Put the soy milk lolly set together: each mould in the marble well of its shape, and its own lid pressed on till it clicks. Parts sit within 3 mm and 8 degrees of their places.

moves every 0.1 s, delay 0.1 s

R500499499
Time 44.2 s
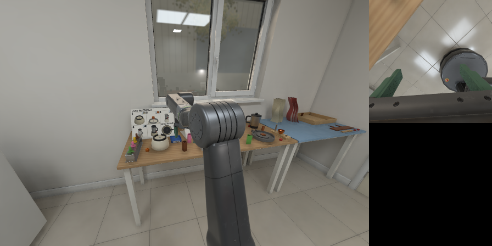C523 R502593406500600500588500452110e519530315

B502499501
B506497504
B511495508
B516493511
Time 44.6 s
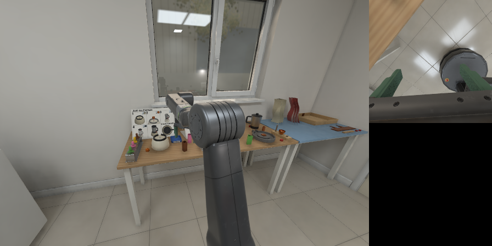C523 R502592406500600500588500452110e518530315

B522490515
B528487519
B533485523
B537484526
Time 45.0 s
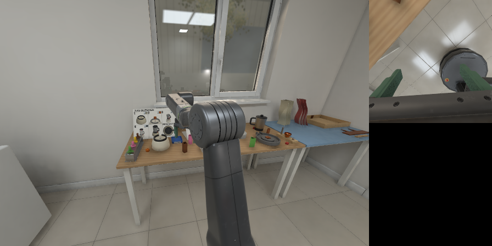C523 R502592406500600500588500452110e518530314

R501500500 B542482529
B546480531
B550479534
B553477537
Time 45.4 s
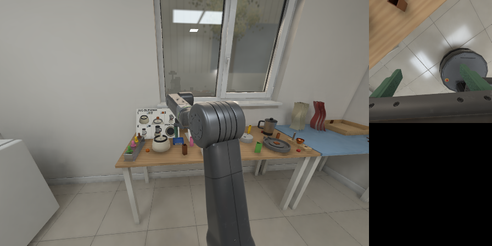C523 R502593406500600500588500452110e517530314

B556476539
B559475541
B562474542
B564473543
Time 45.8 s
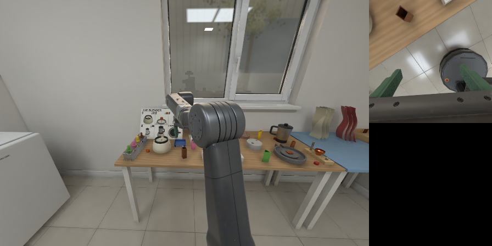C523 R502593406500600500588500452110e516530314

B565473544
B566473545
B566473546
B566472545
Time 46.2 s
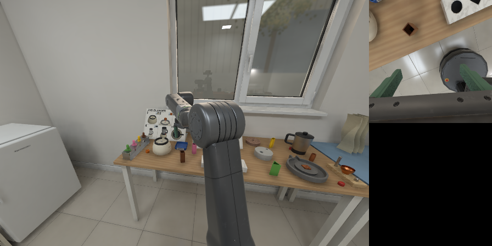C523 R502593406500600500588500452110e516530313

B565472545
B564473544
B562474543
B561475541
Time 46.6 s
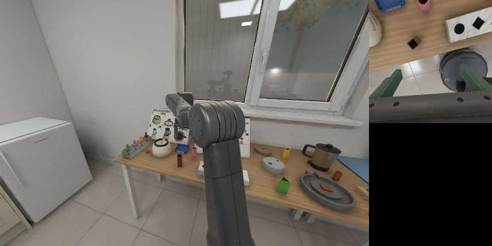C523 R502593406500600500588500452110e516530314

B558476540
B555476538
B552477536
B548479533
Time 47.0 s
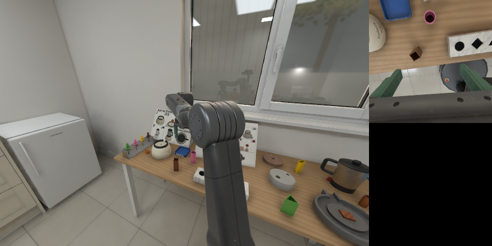C523 R502593406500600500588500452110e516530314

B544481530
B540483527
B535485524
B530487521
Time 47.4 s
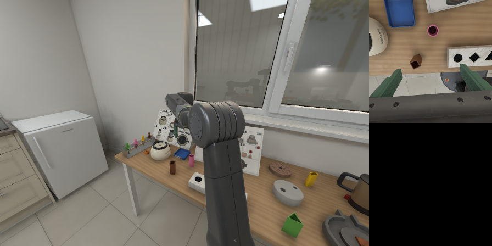C523 R502593406500600500588500452110e517530314

B525489518
B520491514
B514493510
B508496506
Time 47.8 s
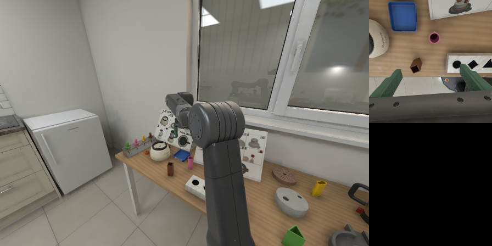C523 R502593406500600500588500452110e518530315

hold
hold
hold
hold
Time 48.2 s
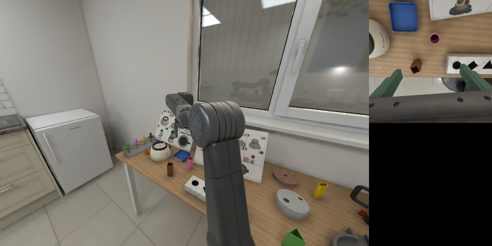C523 R502593406500600500588500452110e519530315

R496503498500499500460
R490507496500498500460
R481514492500496500460
R473521489500493500461
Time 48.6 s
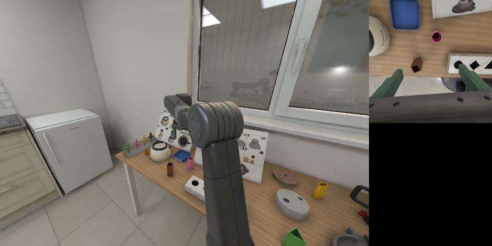C523 R499595405500600499589499454095e518530315

R467528487500490500500
R467532488501489500500
R473536490501489501500
R481539493500490501500
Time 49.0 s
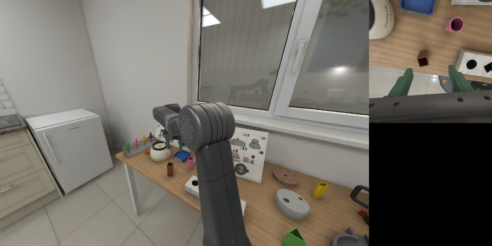C523 R485609400501600500595499468067e513530314

R490535496500492500500
R495528498500494500500
R498518499
R500511499500499501500
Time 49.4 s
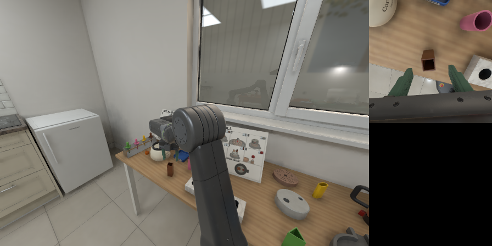C523 R480623399501600500598499479067e509533316

R501505499
hold
R500499499
hold
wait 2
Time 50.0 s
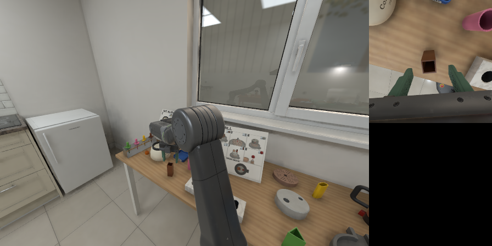C523 R480625399500600500598500480067e509533317

R501499499
hold
R501499499
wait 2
R500504499500500500484
R500511499
R499518500
R499522501
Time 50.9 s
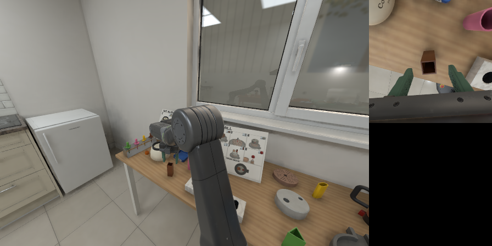C523 R480628399500600500598500480067e508533318

R499520500
R500516499
R500510499
R500505499
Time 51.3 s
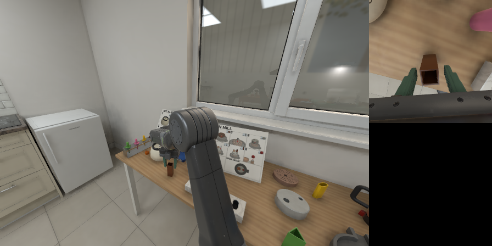C523 R480637399500600500598500480051e506536321

R500502499
hold
R501500499500500500460
R501499499500500500460
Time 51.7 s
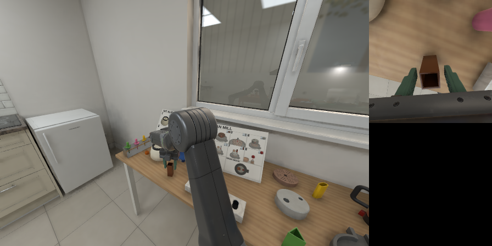C523 R479638399500600500598500480051e506536321

R501499499500500500460
hold
R500499499501500500468
hold
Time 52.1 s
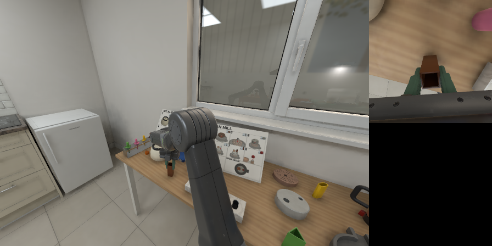C523 R480638399500600500598500480030e506536321

hold
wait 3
R500493499
R500484499
R501470499500498500500
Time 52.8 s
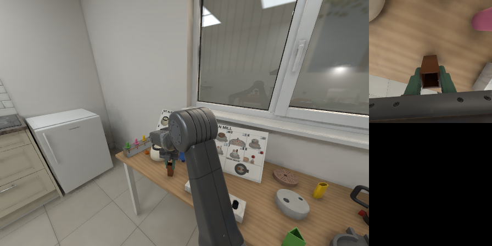C523 R479637399500600500598500480030e506535321

R501458499500497500500
R502452497500495500500
R505451494500494500500
R516459488500493500500
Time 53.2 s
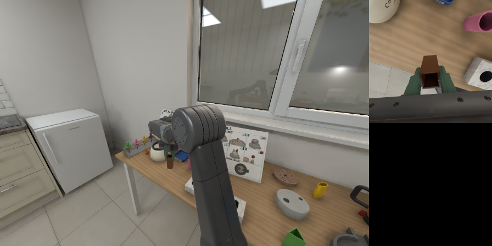C523 R480620398500600501599500484030e509532315

R529471481499493499500
R539484474499493499500
R544494471500493500500
R546498470500493500500
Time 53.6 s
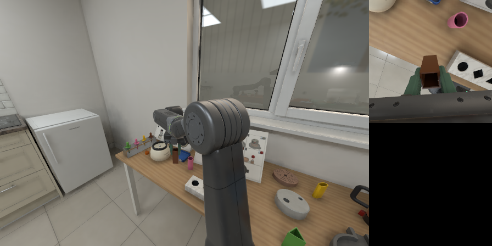C523 R491607390500600500600500495030e518526304

R546499469500493500500
R546500469500493500500
R546500469500493499500
R544502470500493499500
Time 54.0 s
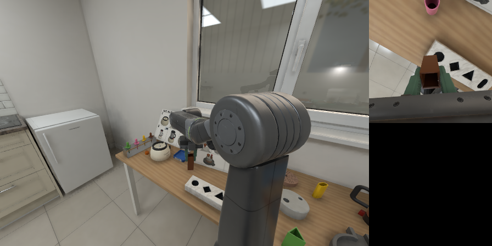C523 R511607377499600501600501506030e528521290

R540507473500493499500
R529519481500494499500
R518530489500495500500
R509531495499497500500
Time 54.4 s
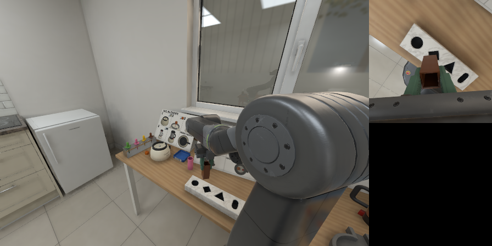C523 R528611366500600501599500517030e533520279

R503526499
R501518500
R501511500
R501505500
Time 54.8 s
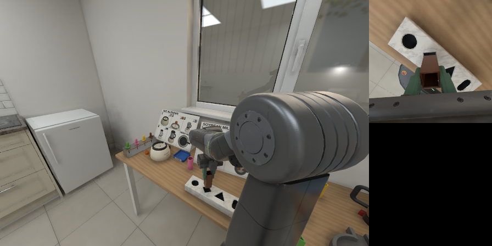C523 R530623365500600500598500519030e532520283

hold
hold
hold
R499500499
R499502498
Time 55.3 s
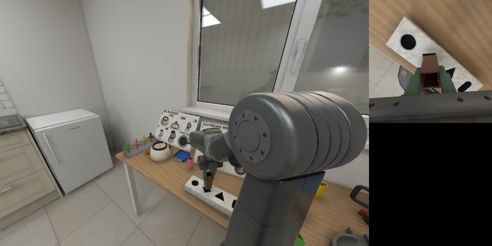C523 R530624365500600500598500519030e532520284

R499504498500501500500
R499505498
R499505499
R500505500
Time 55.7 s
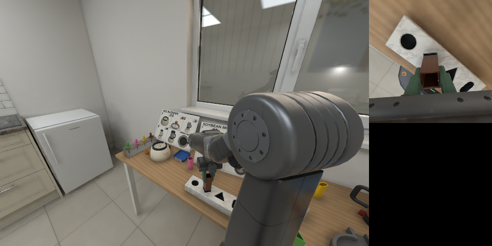C523 R530626364500600500598500518030e532520284

R501505500
R501505499
R500505499
R500505500
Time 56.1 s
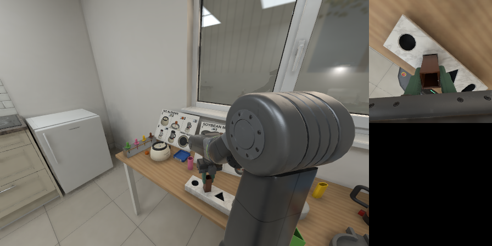C523 R530629364500600500598500518030e531521286

R501505500
R501505499
R500505499
R500505500
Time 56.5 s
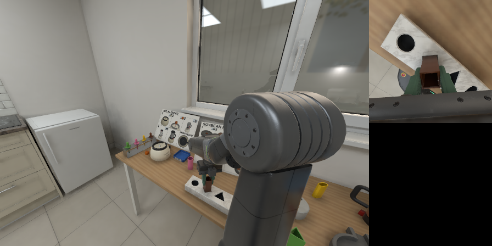C523 R530631364500600500598500518030e531521287

R500505500
R501506499
R501505499
R500505500
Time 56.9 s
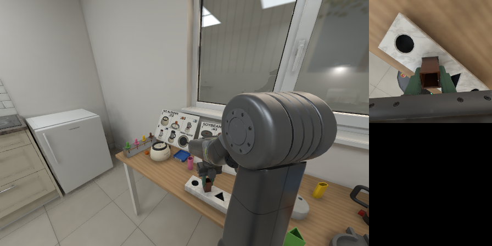C523 R530634364500600500598500518030e531521289

hold
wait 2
R501500499500500500515
hold
hold
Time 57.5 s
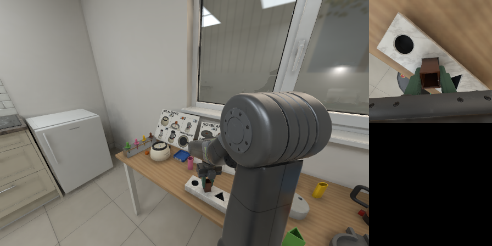C523 R530635364500600500598500518030e530521290

hold
hold
hold
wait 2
R500493500
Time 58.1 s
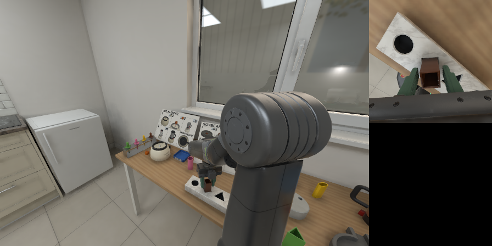C523 R530635364500600500598500518045e530521290

R499485500
R499475501
R498468506500500500527
R493472519
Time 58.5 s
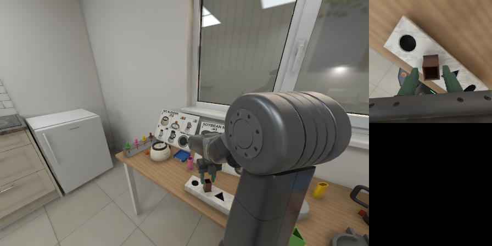C523 R530627365500600500598500518045e531521286

R488480533
R484490543
R481497547
R480500548
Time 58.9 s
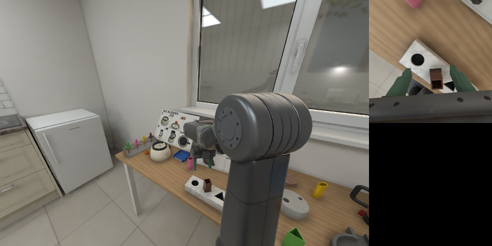C523 R524619381500600500598500518072e529522294

R480500548
R480501547
R482502545
R486507537
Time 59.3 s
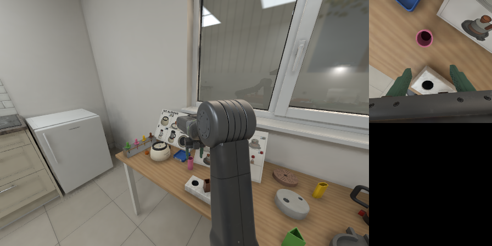C523 R514620402500600499598500518072e523528313

R491511527
R495511515
R498509505
R499505500
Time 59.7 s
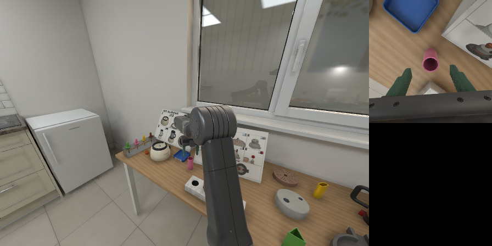C523 R511624412500600500598500518072e519535325

hold
hold
hold
R501504499500500500484
R501509499
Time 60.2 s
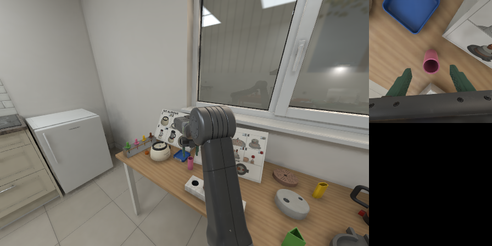C523 R511626413500600500598500518072e519535326

R501516499
R501520499
R501520499
R501516499
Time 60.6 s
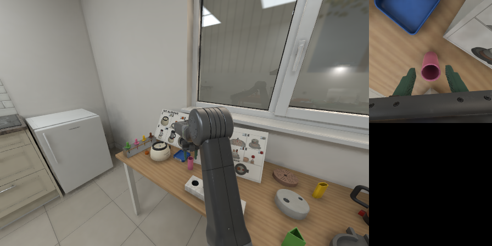C523 R511633413500600500598500518056e518537328

R501510499
R501505499
R501502499
hold
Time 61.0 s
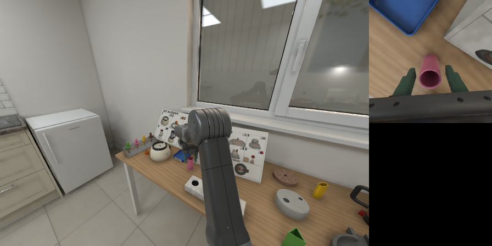C523 R511638413500600500598500518056e518538330

R500500499500500500460
R500499499500500500460
R500499499501500500460
hold
R500499499500500500460
R500499499500500500490
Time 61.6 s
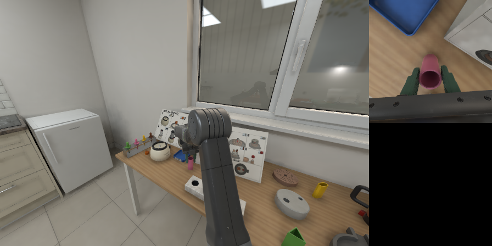C523 R511638413500600500598500518036e518538330

R500499499500500500490
R501499499500500500490
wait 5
R500493499
R500484499
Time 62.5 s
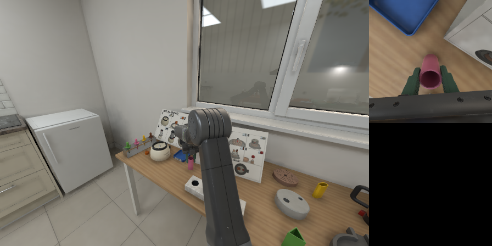C523 R511638413500600500598500518036e518538330

R500470499
R500458498
R500450496
R500449491
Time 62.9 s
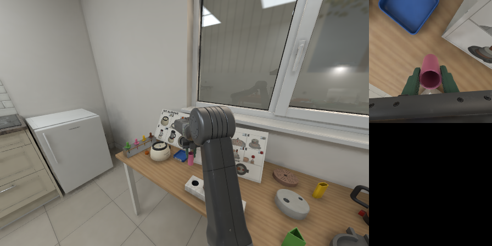C523 R511626413500600500598500518036e519535326

R501458478
R504471464
R506485452
R507495447
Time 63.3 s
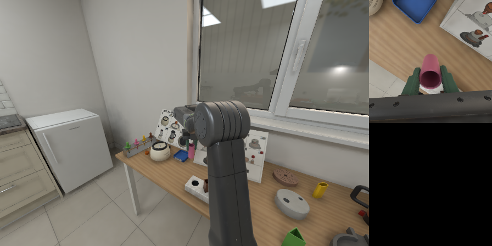C523 R512608403500600501598500518036e522529313

R508502446
R507507450
R505518463
R503528477
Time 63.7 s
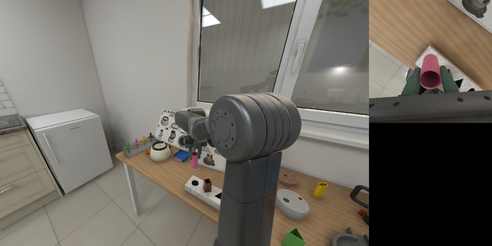C523 R515608381500600501598500518036e527522293

R502531488
R501527495
R501519499
R501511500
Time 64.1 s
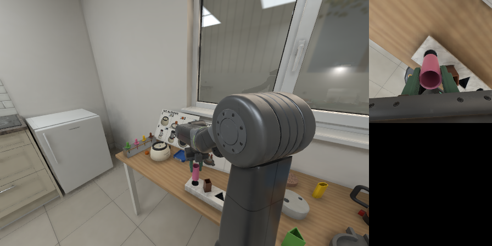C523 R515621374500600500598500518036e528522292

hold
hold
hold
R500501499
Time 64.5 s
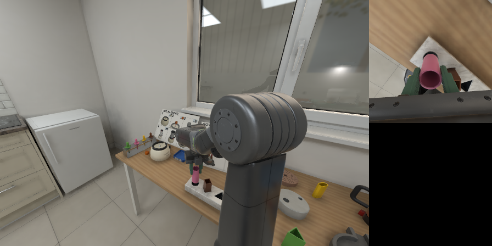C523 R516624374500600500598500518036e527522293

R500504499
R501505499
R501505499
R501505500
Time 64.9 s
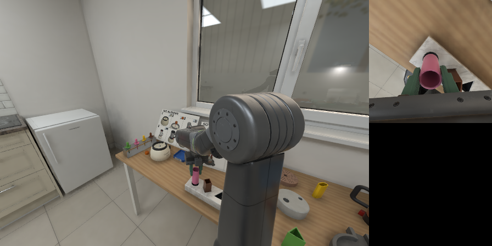C523 R516626374500600500598500518036e527522294

R501505500
R501505499
R500505499
R500505499
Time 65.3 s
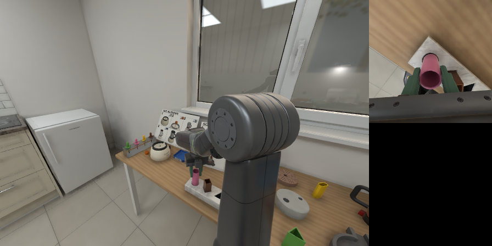C523 R516628374500600500598500518036e526522295

R501505499
R501505499
R501505499
R501505499
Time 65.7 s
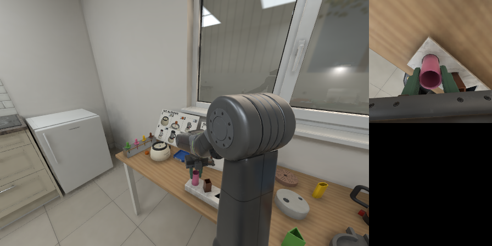C523 R516631374500600500598500518036e526523296

R501505499
R501505499
R501505499
R501505499
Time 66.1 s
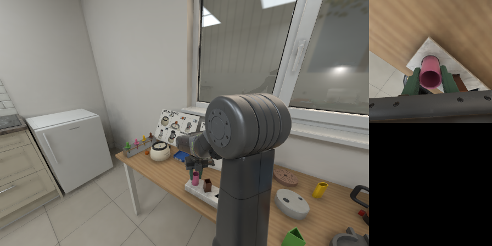C523 R516633374500600500598500518036e526523297

R501505499
R501505499
hold
hold
R501500500500500500500
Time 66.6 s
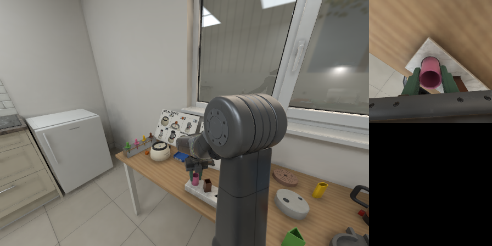C523 R516635374500600500598500518036e525523299

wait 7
R501500499500500500514
hold
hold
hold
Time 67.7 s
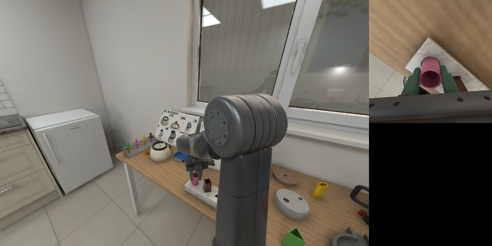C523 R516635374499600500598500518036e525523298

R500499500
R500499500
hold
hold
R500494499500500499500
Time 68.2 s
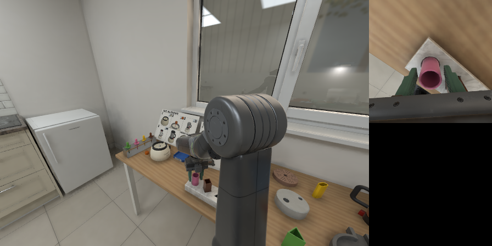C523 R516635374500600500598500518050e525523299

R500487499
R502476499
R507468497500500500526
R518471487500501500500
